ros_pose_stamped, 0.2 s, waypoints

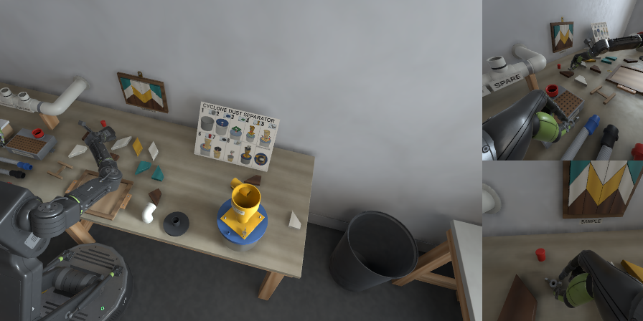R 666 55 21, 21 54 -82, 93 -37 0, 7, tips 15 30 125, 15 62 126, 6 43 74, -10 40 67, -21 39 59. L 399 419 127, -26 -51 -82, -88 47 -1, 0, tips 17 -40 124, 16 -53 125, 7 -45 62, -10 -43 56, -22 -42 51. Base. Camera -231 -885 1314, 60 10 -80, 26 -96 7
right_pose: {position: {x: 0.6663, y: 0.0553, z: 0.0207}, orientation: {x: -0.790, y: -0.534, z: -0.251, w: 0.170}}
right_gripper: {position: 0.0071}
right_thumb: {thumb_x: 0.0150, thumb_y: 0.0304, thumb_z: 0.1248}
right_index: {index_x: 0.0153, index_y: 0.0620, index_z: 0.1258}
right_middle: {middle_x: 0.0063, middle_y: 0.0431, middle_z: 0.0744}
right_ring: {ring_x: -0.0100, ring_y: 0.0400, ring_z: 0.0666}
right_little: {little_x: -0.0211, little_y: 0.0395, little_z: 0.0591}
left_pose: {position: {x: 0.3990, y: 0.4191, z: 0.1266}, orientation: {x: 0.492, y: -0.818, z: 0.158, w: 0.253}}
left_gripper: {position: 0.0000}
left_thumb: {thumb_x: 0.0165, thumb_y: -0.0398, thumb_z: 0.1240}
left_index: {index_x: 0.0164, index_y: -0.0528, index_z: 0.1254}
left_middle: {middle_x: 0.0066, middle_y: -0.0454, middle_z: 0.0624}
left_ring: {ring_x: -0.0101, ring_y: -0.0431, ring_z: 0.0559}
left_little: {little_x: -0.0217, little_y: -0.0418, little_z: 0.0505}
base: {forward: 0.0000, left: 0.0000, turn_left: 0.000}

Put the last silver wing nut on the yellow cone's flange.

right_pose: {position: {x: 0.6662, y: 0.0551, z: 0.0209}, orientation: {x: -0.790, y: -0.534, z: -0.251, w: 0.170}}
right_gripper: {position: 0.0000}
right_thumb: {thumb_x: 0.0150, thumb_y: 0.0364, thumb_z: 0.1248}
right_index: {index_x: 0.0160, index_y: 0.0567, index_z: 0.1258}
right_middle: {middle_x: 0.0063, middle_y: 0.0435, middle_z: 0.0740}
right_ring: {ring_x: -0.0101, ring_y: 0.0400, ring_z: 0.0667}
right_little: {little_x: -0.0208, little_y: 0.0395, little_z: 0.0591}
left_pose: {position: {x: 0.3990, y: 0.4190, z: 0.1267}, orientation: {x: 0.492, y: -0.818, z: 0.157, w: 0.253}}
left_gripper: {position: 0.0006}
left_thumb: {thumb_x: 0.0201, thumb_y: -0.0599, thumb_z: 0.1159}
left_index: {index_x: 0.0201, index_y: -0.0326, index_z: 0.1160}
left_middle: {middle_x: 0.0066, middle_y: -0.0446, middle_z: 0.0629}
left_ring: {ring_x: -0.0102, ring_y: -0.0433, ring_z: 0.0558}
left_little: {little_x: -0.0214, little_y: -0.0418, little_z: 0.0505}
